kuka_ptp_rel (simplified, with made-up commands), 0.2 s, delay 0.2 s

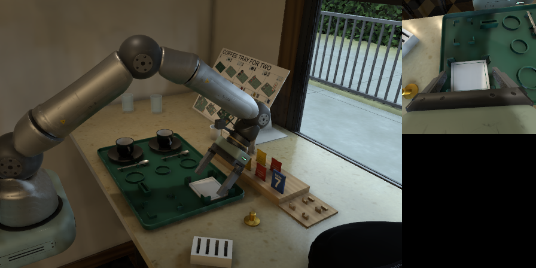R joints 19 47 5 78 -12 94 -9, 493 -163 36, -64 1 -77, 2 100 0, 110. Torso joints 521. Base. Camera 39 -835 566, 48 77 -43, 86 -51 3

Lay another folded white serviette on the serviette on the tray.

PTP_REL {A1 -0.62, A2 -7.41, A3 0.97, A4 6.73, A5 0.01, A6 -12.02, A7 1.50}
